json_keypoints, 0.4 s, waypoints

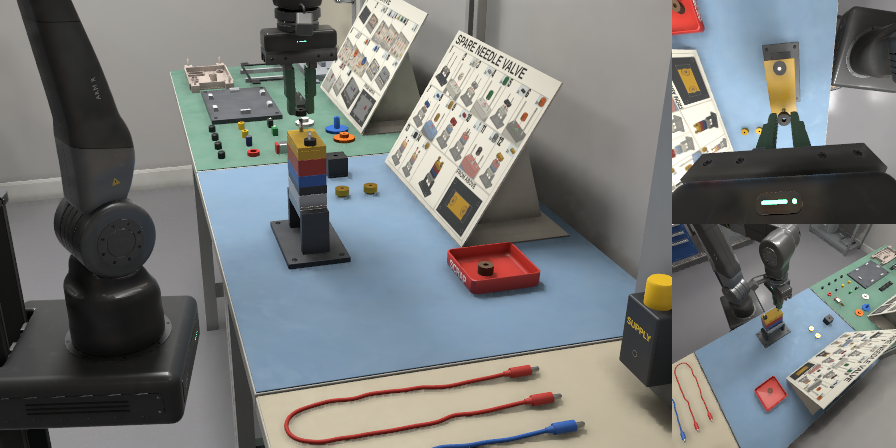R 358 130 226, 0 0 -100, -98 -20 0, 18. Base. Camera 363 -1150 598, 3 91 -41, 100 -4 -1
{"arm": {"points": [357.8, 130.5, 345.6, 376.6, 134.3, 225.6, 339.1, 126.7, 225.6]}, "base": [0.0, 0.0, 0.000]}

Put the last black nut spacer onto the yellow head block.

{"arm": {"points": [358.2, 131.7, 341.9, 375.5, 135.0, 221.9, 340.9, 128.0, 221.9]}, "base": [0.0, 0.1, 0.000]}
